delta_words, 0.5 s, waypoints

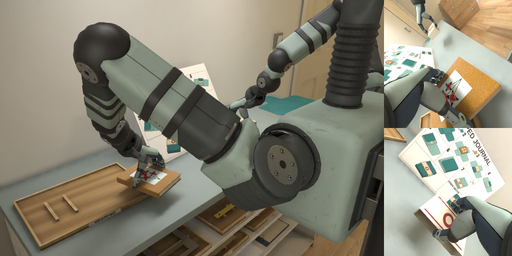R 156 419 963, 0 100 0, -67 0 74, 44, tips 13 10 104, 17 71 105, 3 62 105, -10 66 102. L -117 473 734, 1 100 0, -54 0 -84, 81, tips 13 20 99, 18 -94 101, 3 -93 104, -11 -92 101. Base. Camera 1397, 0 40 91, 100 0 0

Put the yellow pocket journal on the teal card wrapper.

R right 0 tipaway 0 close 15t500506500i500498500m500497500r500500500 L right 0 tipaway 0t496481505i500510503m500510502r500510503 B502374500
